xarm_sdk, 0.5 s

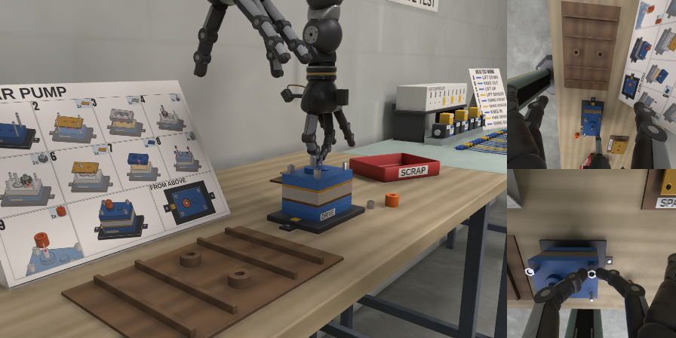R 476 -44 117, 0 0 -100, 8 -100 0, 9, tips 0 -14 145, 23 104 128, 0 13 145, -23 103 128. L 426 254 292, 0 0 -100, 100 0 0, 126, tips 0 76 145, 23 -103 129, 0 -74 147, -23 -103 129. Base. Camera -32 738 287, 65 -73 -21, -75 -66 -1
right.set_servo_cartesian([476.0, -43.5, 117.0, -179.9, 0.2, 4.5])
right.set_gripper_position(61)
right.move_thumb(0.0, -13.9, 144.6)
right.move_index(23.0, 103.9, 127.7)
right.move_middle(0.0, 12.8, 145.3)
right.move_ring(-23.0, 103.3, 128.4)
left.set_servo_cartesian([426.2, 254.0, 291.6, 179.9, 0.1, 89.8])
left.set_gripper_position(850)
left.move_thumb(0.0, 75.5, 145.0)
left.move_index(23.0, -102.6, 128.8)
left.move_middle(0.0, -74.1, 146.5)
left.move_ring(-23.0, -102.7, 129.1)
base.move(0.0, 0.0, 0.0)

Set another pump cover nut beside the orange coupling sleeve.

right.set_servo_cartesian([474.8, -42.8, 121.2, -180.0, 0.2, 39.6])
right.set_gripper_position(0)
right.move_thumb(0.0, -6.3, 143.9)
right.move_index(23.0, 104.0, 127.6)
right.move_middle(0.0, 4.1, 141.9)
right.move_ring(-23.0, 103.3, 128.3)
left.set_servo_cartesian([426.0, 254.2, 292.0, 179.9, 0.1, 89.8])
left.move_thumb(0.0, 75.7, 144.9)
left.move_index(23.0, -102.7, 128.7)
left.move_ring(-23.0, -102.2, 129.2)
base.move(-0.1, 0.0, 0.0)
